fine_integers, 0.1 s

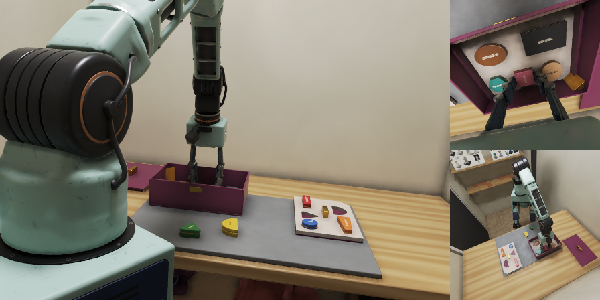R 587 299 51, 18 11 -98, -54 84 0, 50. Camera -179 -395 397, 75 62 -24, 65 -76 7
58728,29908,5064,-8253,28182,816,4999

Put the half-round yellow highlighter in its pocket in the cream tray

58729,29908,5963,-8317,28161,821,5795
